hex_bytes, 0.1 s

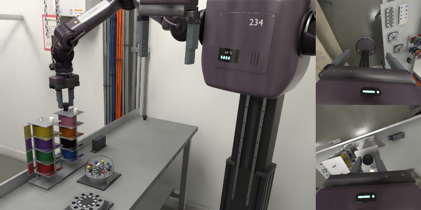R -360 343 1075, 1 100 0, 59 -1 81, 40. L 18 60 558, 0 100 0, -76 0 65, 110. Base. Camera 1424, 2 29 96, 100 -6 0

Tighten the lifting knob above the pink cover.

7FF7F78007F87FE536A2D800800800800800800000800800800
